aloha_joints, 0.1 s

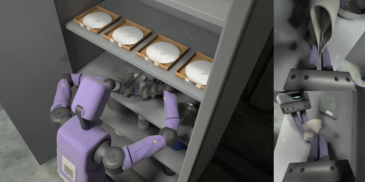R joints 109 33 -74 74 -61 63 -81, 511 -14 138, 20 79 -58, 79 22 57, 3. L joints 105 50 -94 111 65 -25 -153, 491 26 59, 57 -69 -44, -77 -64 0, 8. Torso joints 132. Camera -225 -531 1110, 51 42 -75, 63 -78 0
[1.837, 0.875, -1.638, 1.945, 1.135, -0.439, -2.670, 0.12, 1.901, 0.583, -1.293, 1.298, -1.059, 1.102, -1.422, 0.04, 0.132]

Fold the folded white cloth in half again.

[1.838, 0.877, -1.641, 1.942, 1.142, -0.435, -2.678, 0.08, 1.901, 0.583, -1.293, 1.298, -1.059, 1.102, -1.422, 0.08, 0.132]
